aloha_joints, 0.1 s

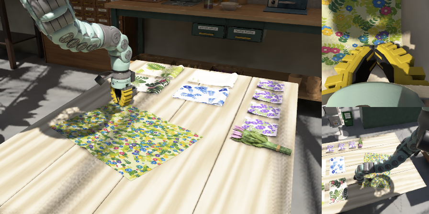R joints -3 8 -23 12 -41 -27 8, 516 240 14, -1 2 -100, -41 91 2, 0. Torso joints 709. Camera 233 -797 513, 35 83 -44, 92 -39 2
[-0.045, 0.135, -0.402, 0.201, -0.711, -0.469, 0.145, 0.00, 0.709]

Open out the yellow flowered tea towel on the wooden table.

[-0.049, 0.133, -0.405, 0.206, -0.717, -0.473, 0.137, 0.01, 0.709]
